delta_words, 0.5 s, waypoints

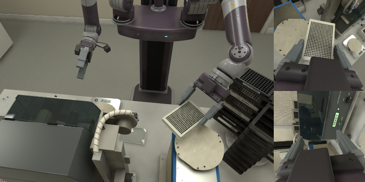R -250 588 582, -15 25 -96, -27 92 28, 94. L 167 545 347, -59 67 -45, -60 0 80, 85. Camera 920, -2 78 62, 100 2 0

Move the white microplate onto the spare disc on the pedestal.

R right 0 tipaway 0 L right 37 down 8 near 68 ccw 12 close 7
